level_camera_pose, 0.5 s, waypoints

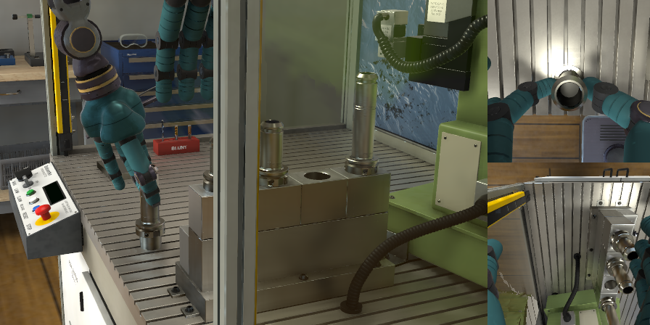R -42 191 966, 0 100 0, -39 0 92, 202, tips 0 -119 232, 37 116 235, 0 116 235, -37 116 235. L -199 472 1387, 34 93 15, 39 0 -92, 33, tips 0 33 231, 37 -124 232, 0 -29 233, -37 -124 232. Camera 602, 0 28 96, 100 -1 0
R489548492500600500461500592202t500500500i500500500m500500500r500500500 L450618597534593515539500408033t500500500i500500500m500500500r500500500

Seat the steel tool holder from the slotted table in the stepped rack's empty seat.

R489548491500600500461500592202 L450614597534593515539500408018t500479493m500531487
